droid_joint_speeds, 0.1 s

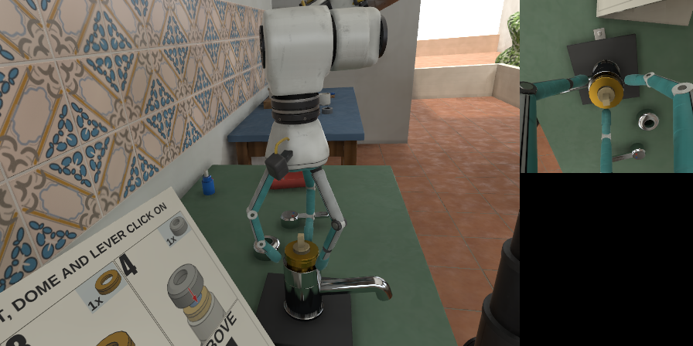R joints 66 21 -88 105 66 -90 144, 496 33 122, 0 0 -100, 49 -87 0, 61, tips 0 -37 200, 32 19 200, -32 18 200. Torso joints 493. Base. Camera 596 433 426, -11 -92 -39, -98 15 -8

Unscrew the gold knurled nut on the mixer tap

[0.00, 0.00, 0.00, 0.00, 0.00, 0.00, 0.00, 0.73, 0.000, 0.060, 0.000, -0.050, -0.030, 0.000, 0.050, -0.030, 0.000, 0.000, 0.000, 0.000, 0.00]
